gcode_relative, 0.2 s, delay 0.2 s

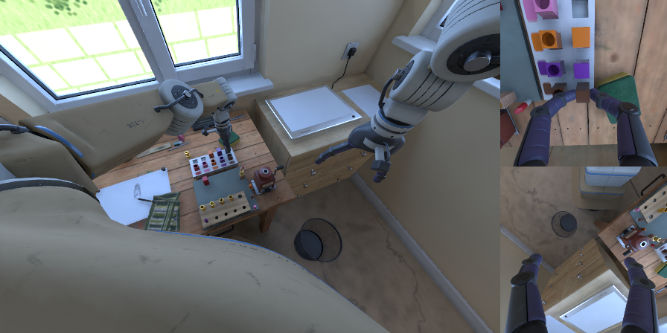R 390 -124 298, 0 0 -100, 0 100 0, 126, tips 0 -74 146, 0 74 147. L 504 316 53, 0 0 -100, 72 69 0, 15, tips 0 15 146, 0 -17 146. Base. Camera 84 27 669, 50 20 -84, 37 -93 0

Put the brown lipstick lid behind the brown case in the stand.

T2 G91 G1 X0.0 Y0.0 Z0.0 A0.0 B0.0 C0.0 S13.9
T2 M100 (thumb) 0.0 11.2 4.1
T2 M100 (index) 0.0 -16.5 6.2
